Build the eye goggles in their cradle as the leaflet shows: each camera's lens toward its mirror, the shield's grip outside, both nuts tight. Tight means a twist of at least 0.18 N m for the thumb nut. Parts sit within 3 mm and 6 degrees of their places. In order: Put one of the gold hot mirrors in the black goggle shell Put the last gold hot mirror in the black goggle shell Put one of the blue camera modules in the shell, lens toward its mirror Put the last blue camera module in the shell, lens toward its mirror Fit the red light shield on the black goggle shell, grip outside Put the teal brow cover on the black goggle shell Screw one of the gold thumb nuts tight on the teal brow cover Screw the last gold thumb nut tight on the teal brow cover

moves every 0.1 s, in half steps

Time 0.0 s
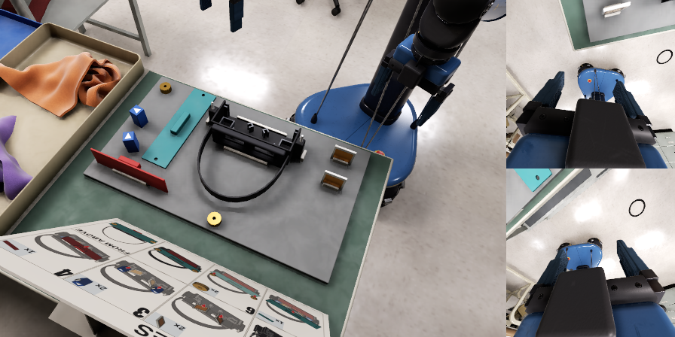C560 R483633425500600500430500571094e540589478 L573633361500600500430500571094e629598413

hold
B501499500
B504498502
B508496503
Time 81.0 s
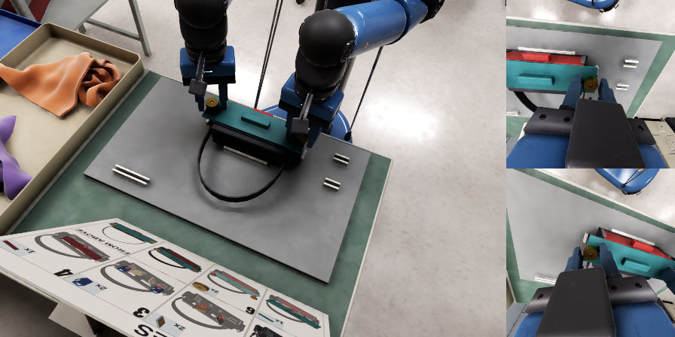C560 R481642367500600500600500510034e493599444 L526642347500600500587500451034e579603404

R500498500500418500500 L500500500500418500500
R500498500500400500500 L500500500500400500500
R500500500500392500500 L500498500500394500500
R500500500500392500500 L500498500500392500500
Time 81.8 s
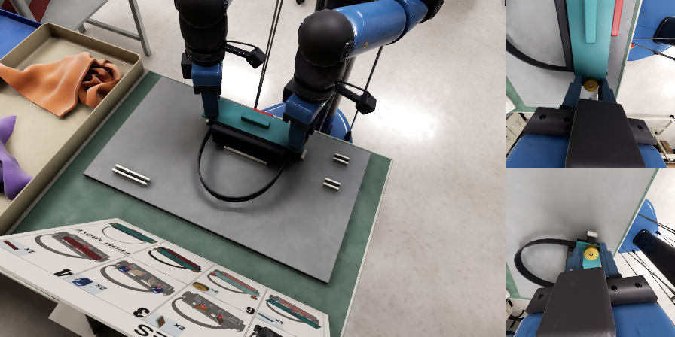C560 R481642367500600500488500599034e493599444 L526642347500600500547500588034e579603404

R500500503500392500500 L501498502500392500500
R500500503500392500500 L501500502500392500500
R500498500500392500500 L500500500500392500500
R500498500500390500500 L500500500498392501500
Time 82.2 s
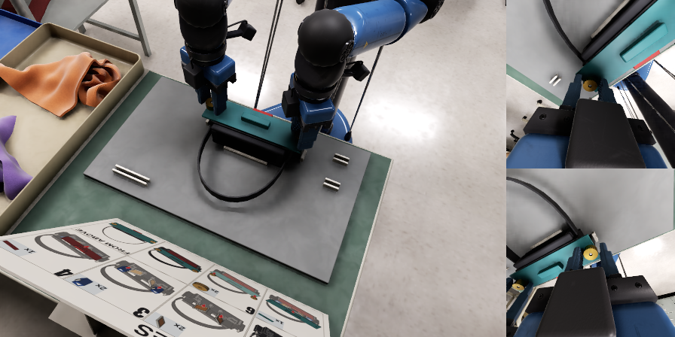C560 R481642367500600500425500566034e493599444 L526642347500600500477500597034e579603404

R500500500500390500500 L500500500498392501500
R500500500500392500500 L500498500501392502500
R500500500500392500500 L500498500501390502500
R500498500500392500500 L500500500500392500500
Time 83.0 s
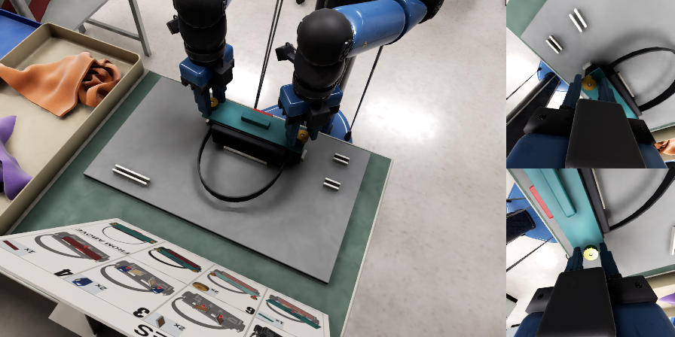C560 R481642367501600500450501414034e493599444 L526641347501600500409500459034e579603404

R501498502500392500500 L500500500498392501500
R501500502500392500500 L500500500501392502500
R500500500500392500500 L500498500501392502500
R500500500498394501500 L500498500500394500500
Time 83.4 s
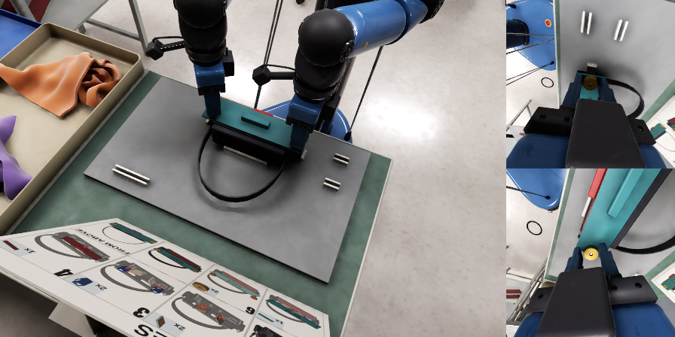C560 R481642367500600501530501405034e493599444 L526641347500600500469500405034e579603404

R500500500499410498500 L500500500500408500500
R500500500500430500500 L500500500498430501500
R500498500500460500500 L500500500498460501500
hold
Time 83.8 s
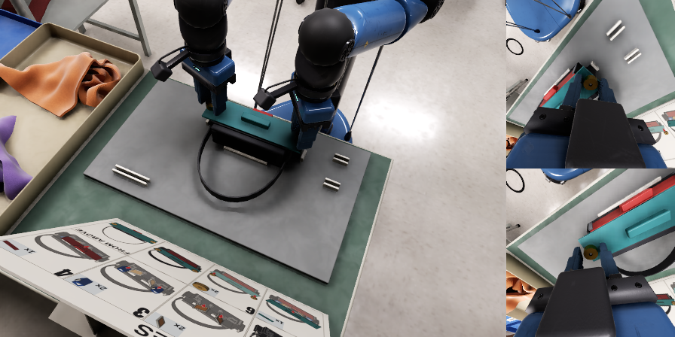C560 R481642367500600500573500431034e493599444 L526641347500600499520499402034e579603404

hold
R500500500500500500478 L501498502500502500478
hold
L500500500
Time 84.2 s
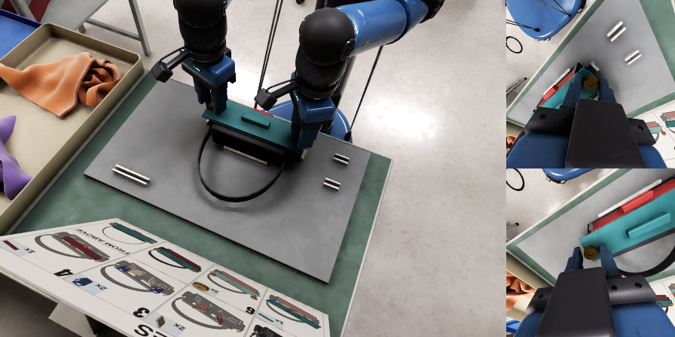C560 R481642367500600501575500433034e493599444 L526641347500600499522499402034e579603404

hold
hold
hold
R500500500500506500500 L500500500500504500500
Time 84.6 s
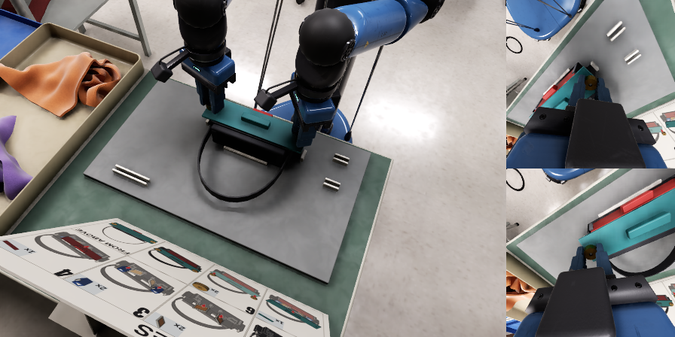C560 R481642367500600501574500433022e493599444 L526641347500600499522499402022e579603404

R500500500500528500500 L500500500500528500500
R500500500498556501500 L500500500500556500500
R500500500500582500500 L500500500500582500500
R500500500500600500500 L500500500499600498500
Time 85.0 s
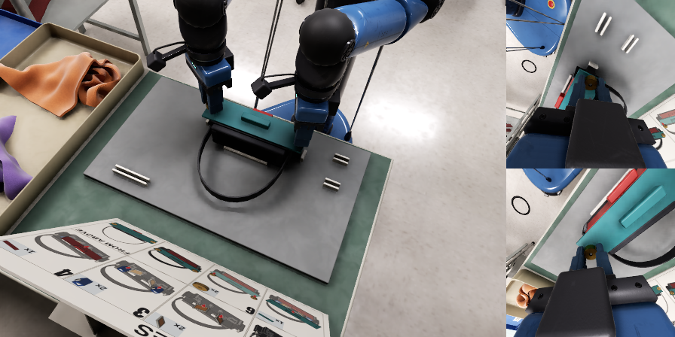C560 R481642367501600500543500410022e493599444 L526641347499600500483499402022e579603404

R500500500500608500500 L500500500499606498500
R500500500500608500500 L500500500499608498500
R500500500500608500500 L500500500499608498500
R500500500500608500500 L499500498499608498500
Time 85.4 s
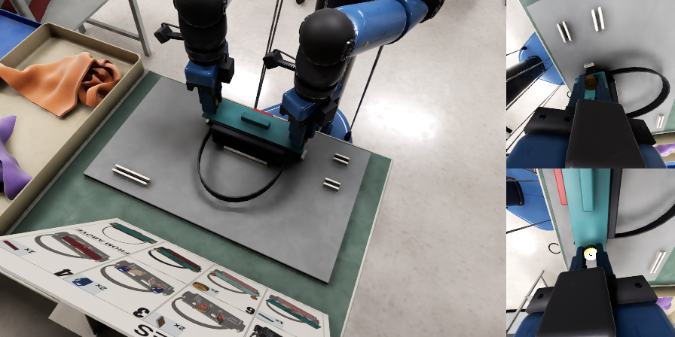C560 R481642367500600500462500407022e493599444 L526641347500600499416499446022e579603404

R500500500500608500500 L499500498500608500500
R500500500500610500500 L499500498500608500500
R500500500502610499500 L498500501499608498500
R500500500502608499500 L498500501499608498500
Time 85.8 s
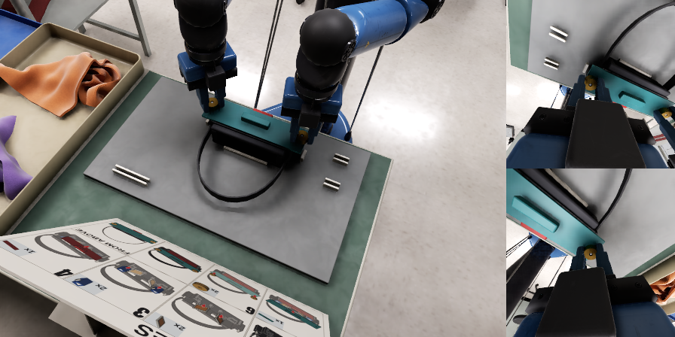C560 R481642367500600500406500466022e493599444 L526641347500600499403500525022e579603404

R500500500500608500500 L497500500502608499500
R500500500500608500500 L497500500502610499500
R500500500502608499500 L497500500499610498500
R500500500502608499500 L497500502500608500500
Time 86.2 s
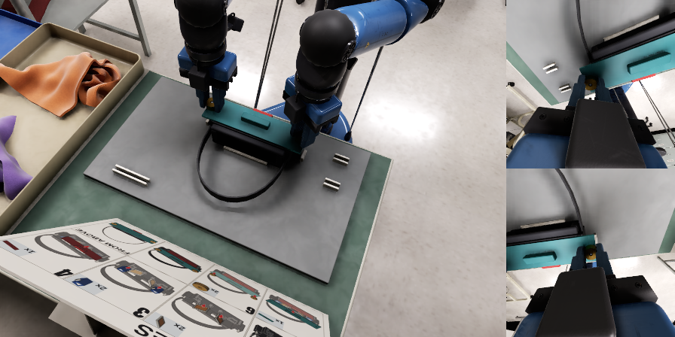C560 R481642367500600500411500546022e493599444 L526641347500600500453500588022e579603404

R500500500500608500500 L497500502500608500500
R500500500500608500500 L497500502500608500500
R500500500500608500500 L497500502500608500500
R500500500500610500500 L497500502499610498500
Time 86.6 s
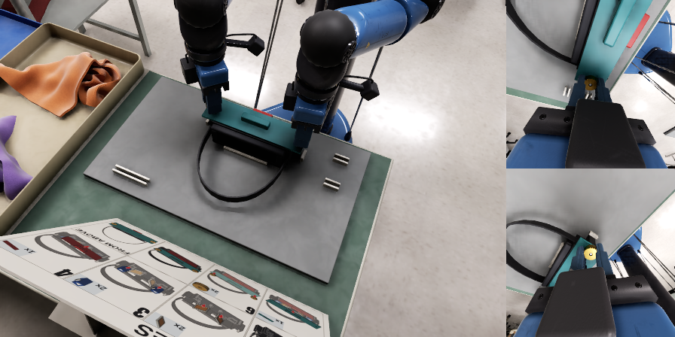C560 R481642367500600500474500597022e493599444 L526642347500600500533500594022e579603404

R500500500500608500500 L497500502499610498500
R500500500500608500500 L495500504500608500500
R500500500500608500500 L495500504500608500500
R500500500500608500500 L498500504500608500500
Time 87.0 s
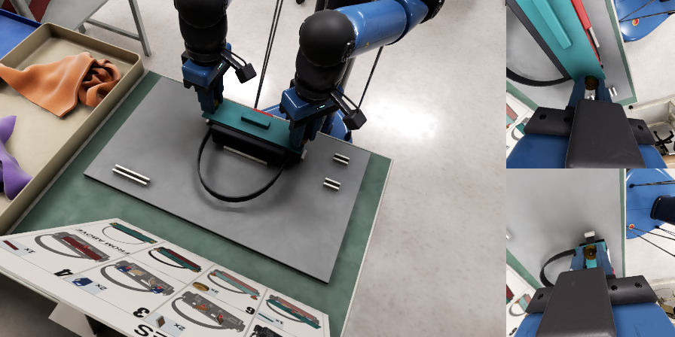C560 R481642367500600500554500584022e493599444 L526642347500600499592500539022e579603404

R500500500500608500500 L498500504502608499500
R500500500500606500500 L498500504502606499500
R500500500500592500500 L497500502500592500500
R500500500500572500500 L498500504500570500500
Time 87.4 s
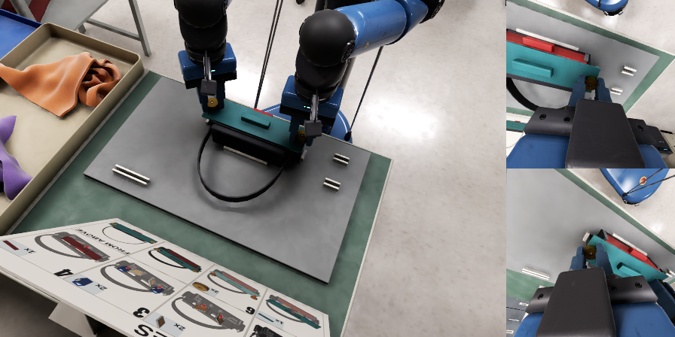C560 R481642367500600500597500523022e493599444 L526642347500600499593500464022e579603404

R500500500500540500500 L498500504500540500500
hold
hold
hold
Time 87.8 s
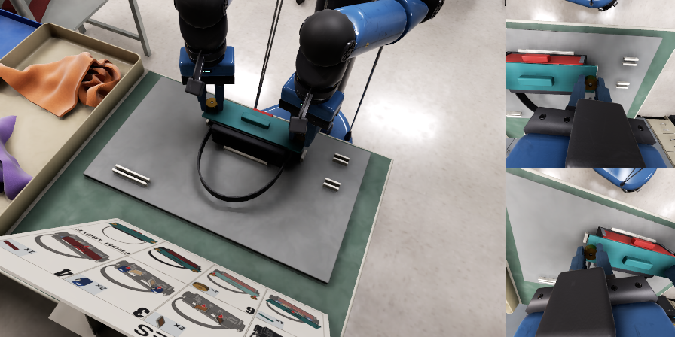C560 R481642367500600500600500505022e493599444 L526642347500600499585500448022e579603404

R500500500500500500515 L500500503502500499515
R500500500500500500512 L500500503502500499512
hold
hold
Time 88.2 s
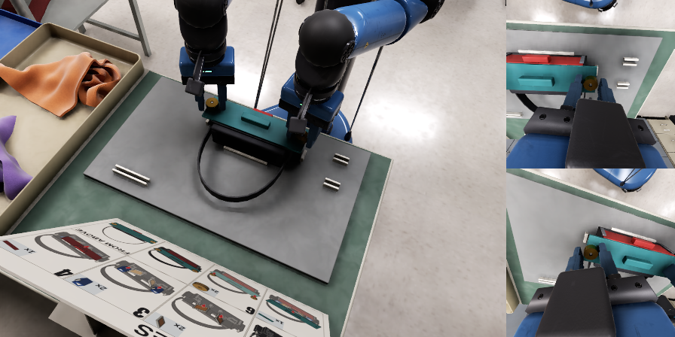C560 R481642367500600500600500505037e493599444 L526642347500600500585500447034e579603404

hold
hold
R500500500500484500500 L500500500500484500500
R500500500500458500500 L500500500500456500500
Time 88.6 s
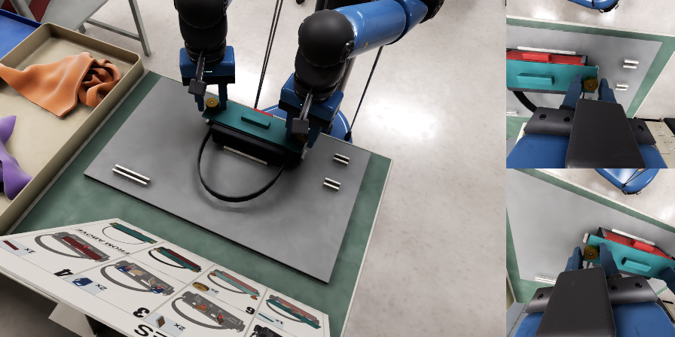C560 R481642367500600500599500514034e493599444 L526642347500600500590500456034e579603404

R500498500500430500500 L500498500500430500500
R501498502500406500500 L500498500500408500500
R501500502500396500500 L500500500498396501500
R500500500500392500500 L500500500498392501500
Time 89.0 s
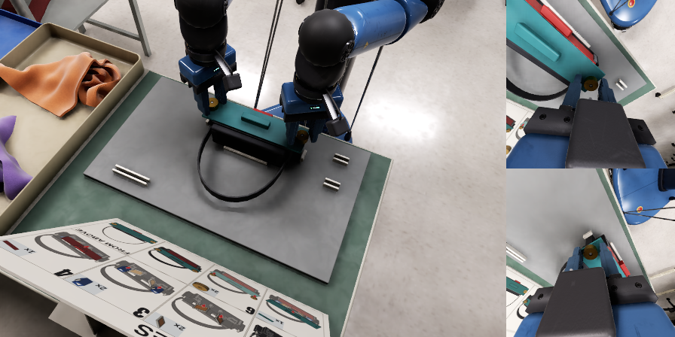C560 R481642367500600500565500576034e493599444 L526642347500600499597500525034e579603404

R500500500500392500500 L500500500500392500500
R500500500500392500500 L500500500500392500500
R500500500500392500500 L500500500500392500500
R500500500500392500500 L500498500501392502500
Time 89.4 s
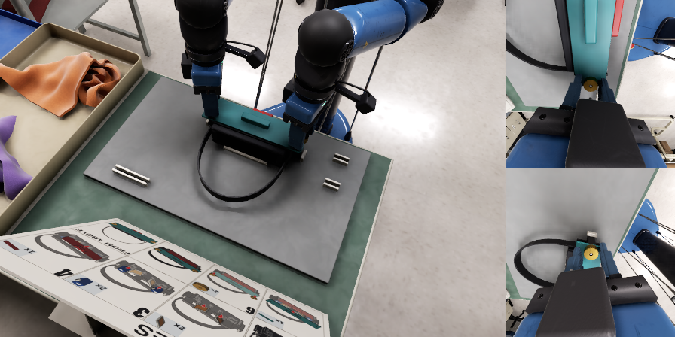C560 R481642367500600500488500599034e493599444 L526642347500600499547501588034e579603404

R500498500500392500500 L500498500501392502500
R500498500500392500500 L501500502500390500500
R500500500500392500500 L501500502500390500500
R500500500500390500500 L500500500500392500500
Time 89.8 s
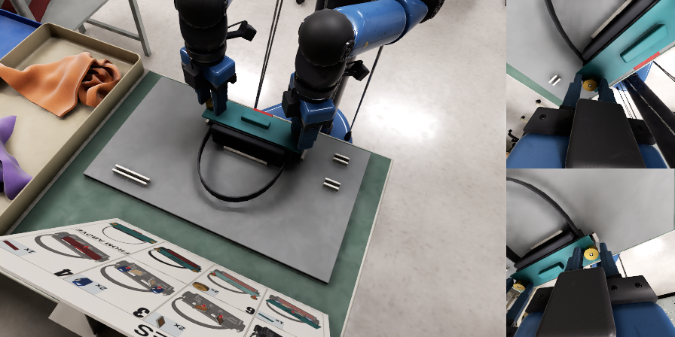C560 R481642367500600500425500566034e493599444 L526642347500600499475501597034e579603404

R501500502500392500500 L500500500500392500500
R500500500500392500500 L500500500500392500500
R500500500500392500500 L500498500500392500500
R500498500500392500500 L500498500500392503500
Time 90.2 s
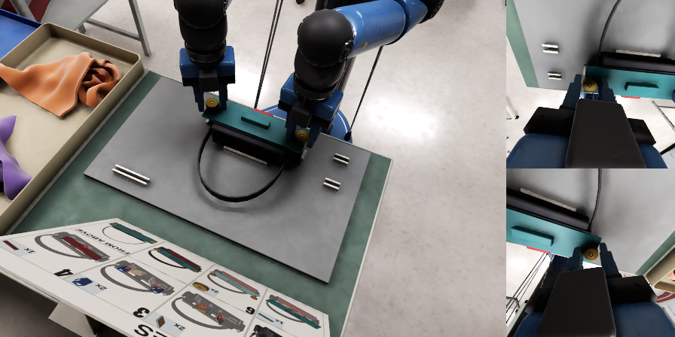C560 R481642367500600500402500479034e493599444 L526641347500600499408501538034e579603404

R498498501500392500500 L500500500500392503500
R500498500500392500500 L501500502500392500500
R501500502500392500500 L498500501500392500500
R501500502500392500500 L498500501500392500500
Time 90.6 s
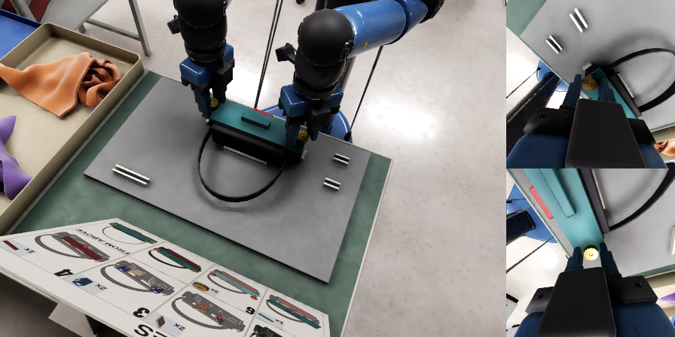C560 R481642367501600500449501414034e493599444 L526642347500600499409500458034e579603404

R500500500500390500500 L500500500501392502500
R500500500500390500500 L500498500501392502500
R500500500500392500500 L500498500500392500500
R500500500500392500500 L500500500500392500500
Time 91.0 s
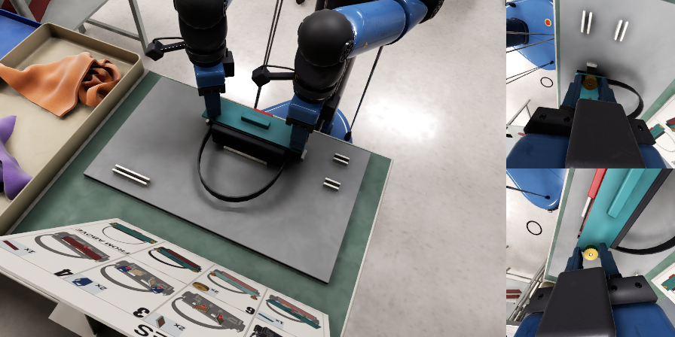C560 R481642367500600501530501405034e493599444 L526642347500600500470500405034e579603404

R500498500499402498500 L501500502498400501500
R500498500499418498500 L501500502498418501500
R500500500498444501500 L500500500500446500500
R500500500498476501500 L500500500500476500500
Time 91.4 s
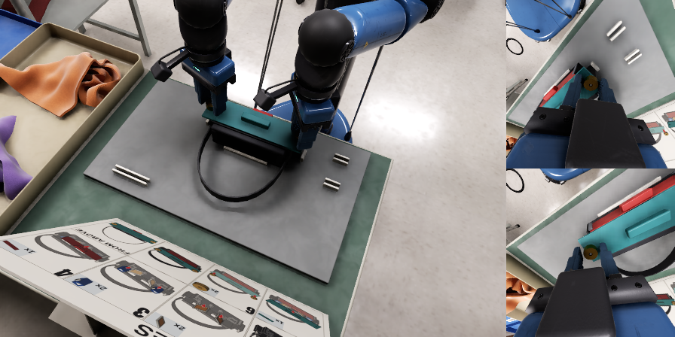C560 R481642367500600500574500433034e493599444 L526642347500600499522500403034e579603404

L500498500500494500500
hold
R501500502500500500478 L500500500500500500478
L500500500
hold
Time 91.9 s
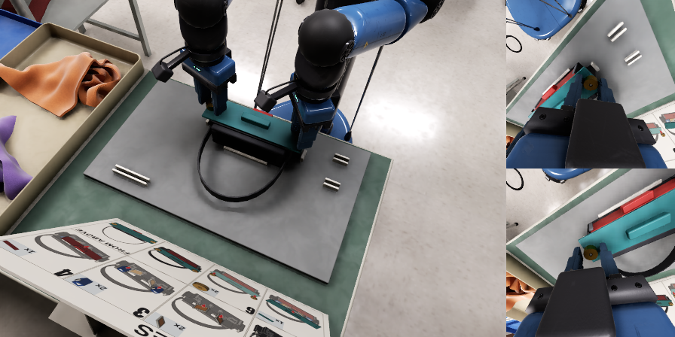C560 R481642367500600500574500433030e493599444 L526642347500600499523500403024e579603404

hold
hold
hold
R500498500500516500500 L500498500500516500500
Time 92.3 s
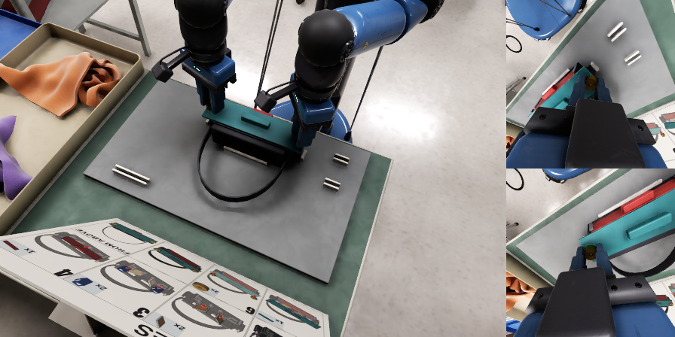C560 R481642367500600500573500432022e493599444 L526642347500600500522500402022e579603404

R500500500500544500500 L500498500500544500500
R500500500500570500500 L500500500500570500500
R500500500500592500500 L501500502500592500500
R500500500500604500500 L501500502500604500500
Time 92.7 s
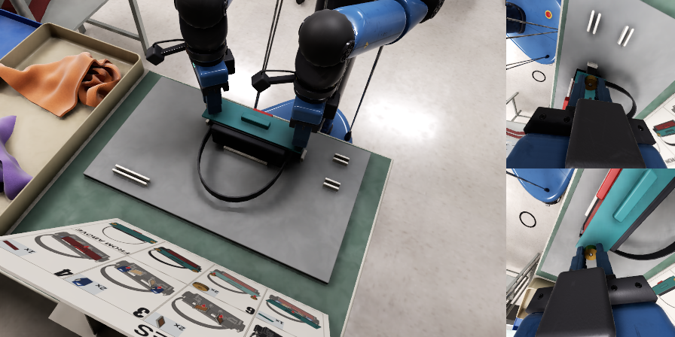C560 R481642367500600500523500403022e493599444 L526642347500600500464500407022e579603404

R500500500500608500500 L500500500499608498500
R500500500500608500500 L500500500499608498500
R500500500500608500500 L500500500500608500500
R500500500500608500500 L499500498500608500500
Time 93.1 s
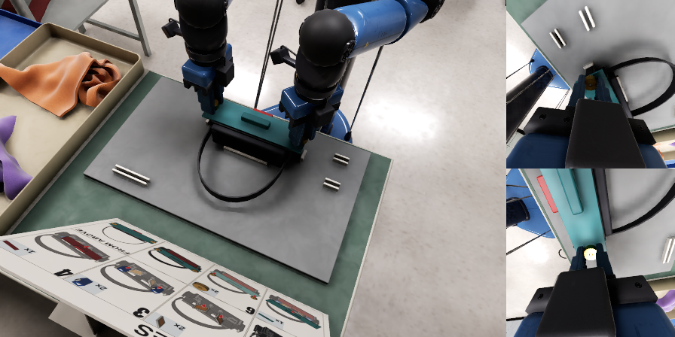C560 R481642367500600500453500412022e493599444 L526642347500600500411500454022e579603404

R500500500500610500500 L499500498499610498500
R500500500500610500500 L499500498499610498500
R500500500500608500500 L498500501500608500500
R500500500500608500500 L498500501500608500500
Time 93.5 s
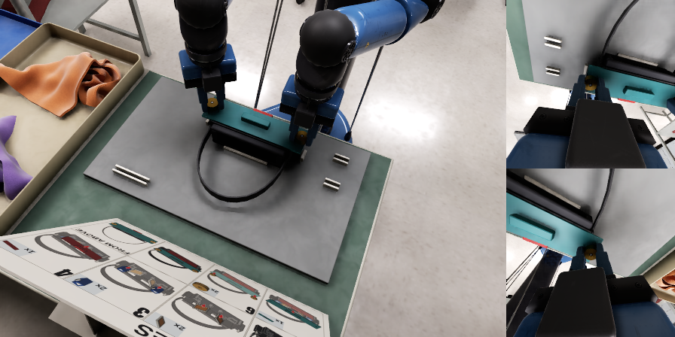C560 R481642367500600500401500486022e493599444 L526642347500600500410500544022e579603404

R500500500500608500500 L498500501499608498500
R500500500500608500500 L498500501499608498500
R500500500500608500500 L497500502499610498500
R500500500500608500500 L497500502499610498500
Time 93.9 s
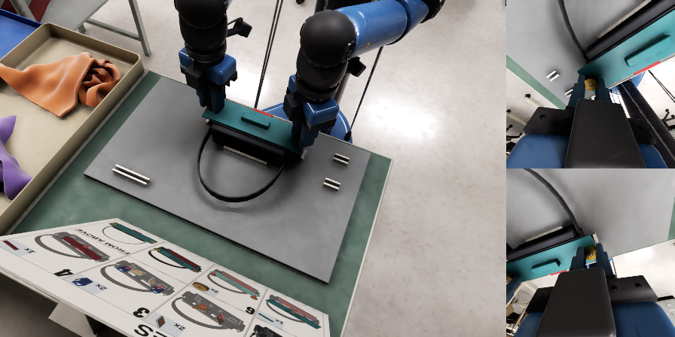C560 R481642367500600500423500563022e493599444 L526642347500600499472501596022e579603404

R500500500500608500500 L497500502500608500500
R500500500500608500500 L496500501500608500500
R500500500500608500500 L497500502500610500500
R500500500500608500500 L495500504500610500500
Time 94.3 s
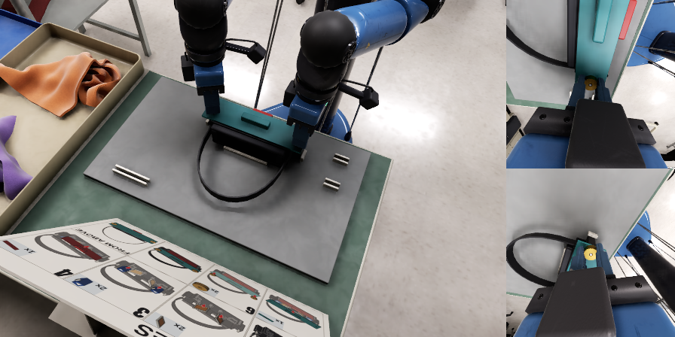C560 R481642367500600500494500600022e493599444 L526642347500600500552501585022e579603404

R500500500500608500500 L495500504499608498500
R502500499500608500500 L495500504499608498500
R502500499500610500500 L497500502500610500500
R502500499500608500500 L497500502502610499500
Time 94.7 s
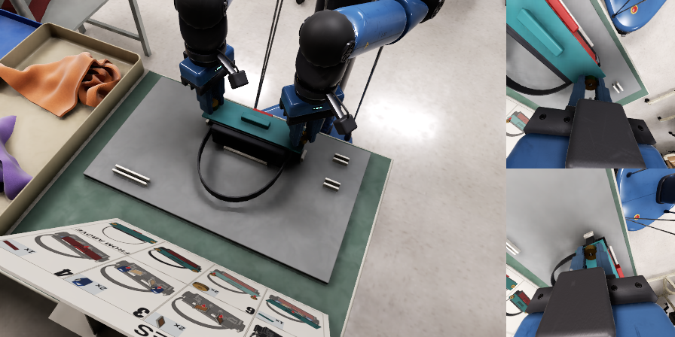C560 R481642367500600500570500571022e493599444 L526642347500600499598500519022e579603404

R500500500500608500500 L497500502502608499500
R500500500500600500500 L498500504502600499500
R500500500500582500500 L498500504502582499500
R500500500500554500500 L498500504502556499500
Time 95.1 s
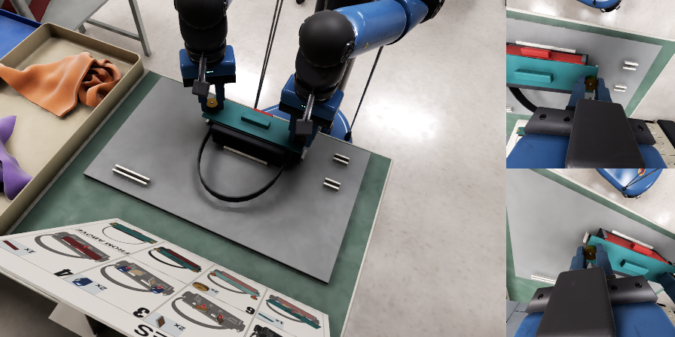C560 R481642367500600500599500511022e493599444 L526642347500600499588500452022e579603404

R500500500500524500500
L500500503500506500500
hold
R500500500500500500500
R500500500500500500515 L500500503502498499515
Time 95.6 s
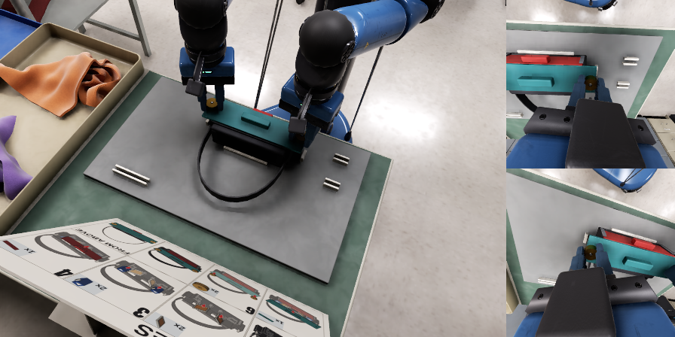C560 R481642367500600500600500505022e493599444 L526642347500600499585500447022e579603404

R500500500500500500512 L500500503502498499512
hold
hold
hold
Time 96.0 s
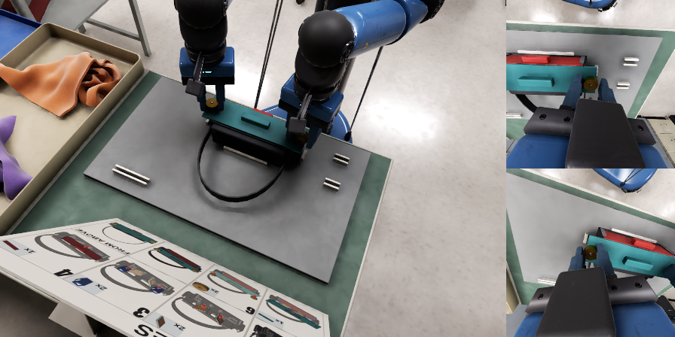C560 R481642367500600500600500505032e493599444 L526642347500600500585500447034e579603404

L500500500500500500500
R500500500500484500500 L500498500500484500500
R500500500500458500500 L500498500500456500500
R500498500500430500500 L500500500500430500500
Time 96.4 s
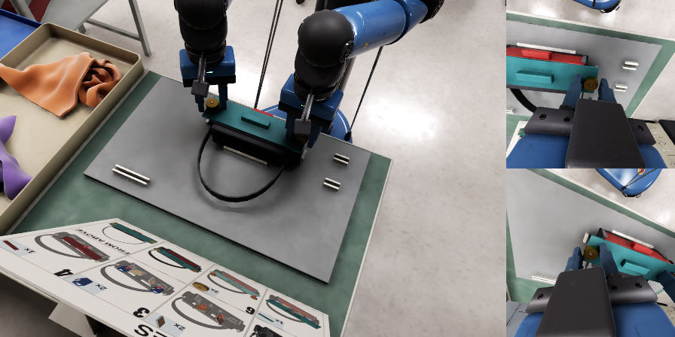C560 R481642367500600500598500520034e493599444 L526642347500600500592500461034e579603404

R500498500500408500500 L500500500500408500500
R500500500500396500500 L500500500498396501500
R501500502500392500500 L500500500498392501500
R501498502500392500500 L501500502500392500500
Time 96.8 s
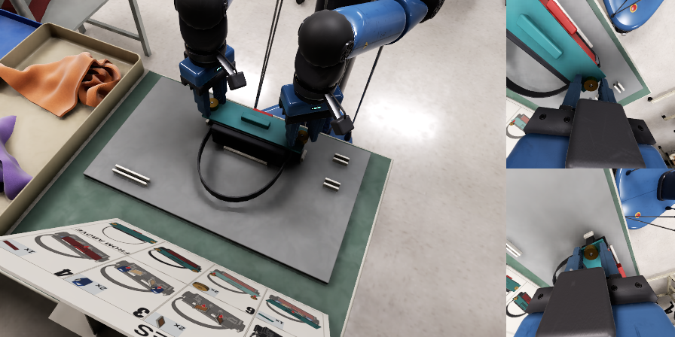C560 R481642367500600500557500582034e493599444 L526642347500600499594500535034e579603404

R500498500500392500500 L500498500501392502500
R500500500500392500500 L500498500501392502500
R500500500500392500500 L500500500500392500500
R500500500502390499500 L500500500500392500500
